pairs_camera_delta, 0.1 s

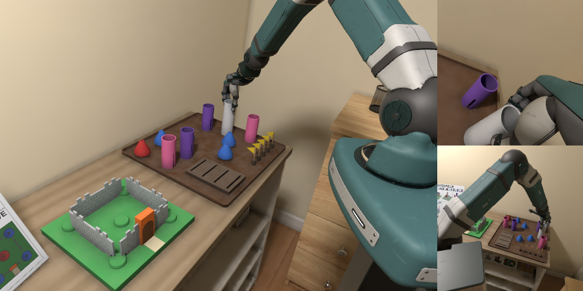R 42 -151 1111, -8 85 52, -41 -50 76, 39, tips 15 18 124, 21 73 126, 4 71 126. Base. Camera 557, 9 -86 -51

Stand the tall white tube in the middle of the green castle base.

position x=+1 y=-5 z=-4 grip=-15 thumb thumb_x=+0 thumb_y=+5 thumb_z=-1 index index_x=+0 index_y=-3 index_z=-1 middle middle_x=+0 middle_y=+0 middle_z=+0 | base forward=+0 left=+0 turn_left=+0.0
